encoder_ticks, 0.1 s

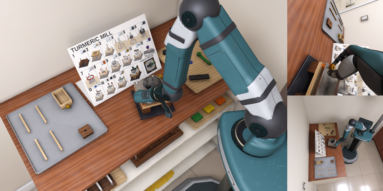R joints 46 43 136 -45 -48, 363 -339 111, -11 -54 -84, 99 -17 -2, 10, tips 16 29 124, 15 63 125, 7 45 63. Torso joints 861. Base. Camera 430 361 1029, -6 -62 -78, -99 11 -1
2575,2533,3591,1532,1501,10,16,29,124,15,63,125,7,45,63,861,0,0,2048

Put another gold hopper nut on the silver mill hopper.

2575,2536,3589,1530,1501,0,16,38,121,16,55,123,7,45,63,861,0,0,2048
